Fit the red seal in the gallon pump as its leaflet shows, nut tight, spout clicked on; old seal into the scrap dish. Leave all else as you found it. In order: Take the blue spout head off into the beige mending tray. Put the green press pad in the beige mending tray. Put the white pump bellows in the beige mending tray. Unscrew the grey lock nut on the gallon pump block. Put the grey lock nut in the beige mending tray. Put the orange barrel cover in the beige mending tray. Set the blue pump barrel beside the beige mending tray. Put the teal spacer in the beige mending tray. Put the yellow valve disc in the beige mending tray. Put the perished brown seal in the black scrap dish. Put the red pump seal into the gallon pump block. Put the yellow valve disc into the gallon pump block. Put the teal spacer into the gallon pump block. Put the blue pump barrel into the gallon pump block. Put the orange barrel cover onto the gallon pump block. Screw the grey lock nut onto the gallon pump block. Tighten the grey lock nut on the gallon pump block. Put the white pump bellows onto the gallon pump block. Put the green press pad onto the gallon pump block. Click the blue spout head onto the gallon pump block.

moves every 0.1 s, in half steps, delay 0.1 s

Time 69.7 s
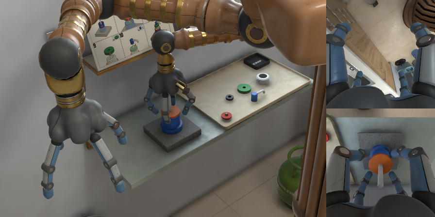C536 R490744578500600499401500517081t500450678i550500679m500550679r450500679e594667588 L444672437500600500568500573196t500610679i610500679m500390679r390500679e452614540

Rt500501500i498500500m500498500r501500500
Rt500504499i493500498m500494498r506500498
Rt500506498i489500496m500490497r510500497
Rt500509498i487500496m500488497r513500497
R501496497t500507498r511500497
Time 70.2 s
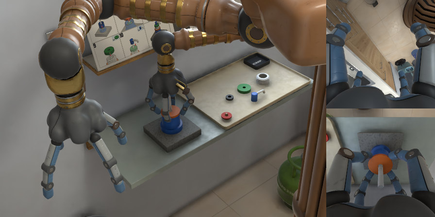C536 R490744578500600499401500517068t500456678i543500678m500543678r456500678e594667588 L444672437500600500568500573196t500610679i610500679m500390679r390500679e452614540

R501484497
R503468497
R504444499
R504426499r511500496
R502418499
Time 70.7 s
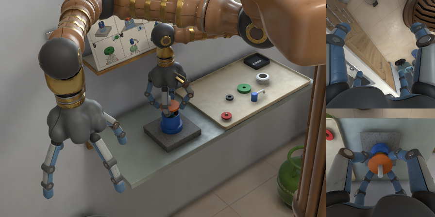C536 R489735578500600500401500517067t500456678i543500678m499543678r456500678e594665589 L444672437500600500568500573196t500610679i610500679m500390679r390500679e452614540

R502416499e487456510
R506416500
R514420506
R534440516
R558464530
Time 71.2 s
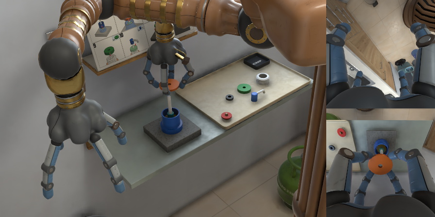C536 R493712580500600500401500517067t500456678i543500678m500543678r456500678e596656597 L444672437500600500568500573196t500610679i610500679m500390679r390500679e452614540

R575494539e556518545
R583516545e567526546
R586530547
R584538547
R583540545
